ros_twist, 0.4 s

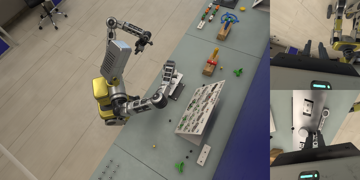R 462 -31 119, 0 0 -100, -95 31 0, 15. L 273 319 144, -51 13 -85, -25 -97 0, 26. Base. Camera 196 -696 1316, -1 48 -88, 97 -22 -13

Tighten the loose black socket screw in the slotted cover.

right_twist: {linear: {x: 0.000, y: 0.001, z: 0.041}, angular: {x: 0.00, y: 0.00, z: 0.50}}
right_gripper: {position: 0.015}
left_twist: {linear: {x: 0.000, y: 0.000, z: 0.000}, angular: {x: 0.00, y: 0.00, z: 0.00}}
left_gripper: {position: 0.026}
cmd_vel: {linear: {x: 0.000, y: 0.000}, angular: {z: 0.000}}
